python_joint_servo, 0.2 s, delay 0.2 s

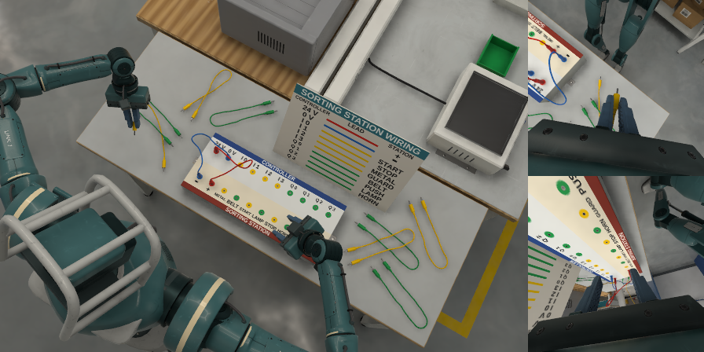R joints 35 88 -55 121 113 -47 -59, 357 -263 185, 17 62 -77, -97 26 0, 50. L joints 100 54 -113 93 119 -88 59, 404 268 211, -41 -20 -89, -43 90 -1, 10. Torso joints 471. Base. Camera 111 -325 1511, 25 13 -96, 49 -87 1
right.servo_j([0.606, 1.538, -0.952, 2.118, 1.967, -0.824, -1.023])
right.gripper.move(0.050)
left.servo_j([1.750, 0.941, -1.979, 1.622, 2.085, -1.534, 1.021])
left.gripper.move(0.010)
torso.move(0.471)
base.move(0.000, 0.000, 0.000)

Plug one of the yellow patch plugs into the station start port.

right.servo_j([0.609, 1.540, -0.950, 2.120, 1.969, -0.827, -1.020])
left.servo_j([1.869, 0.973, -1.929, 1.709, 2.013, -1.594, 1.047])
left.gripper.move(0.000)
